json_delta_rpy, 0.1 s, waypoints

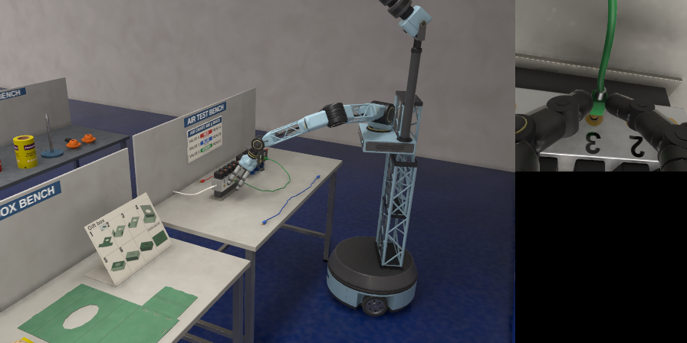R 902 312 100, 44 -10 -89, 22 98 0, 10, tips 0 -20 175, 30 93 176, 0 14 176, -30 94 176. Base. Camera 537 3015 1247, 9 -92 -37, -99 -10 2

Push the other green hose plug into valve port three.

{"arm": {"position": {"x": 8.4, "y": -3.5, "z": 0.0}, "rotation": {"roll": -0.1, "pitch": -0.2, "yaw": 0.8}, "grip": 0.00, "thumb": {"thumb_x": 0.0, "thumb_y": 11.8, "thumb_z": -4.5}, "index": {"index_x": 0.0, "index_y": -0.3, "index_z": 0.8}, "middle": {"middle_x": 0.0, "middle_y": -17.2, "middle_z": -7.4}, "ring": {"ring_x": 0.0, "ring_y": -0.3, "ring_z": 0.2}}}
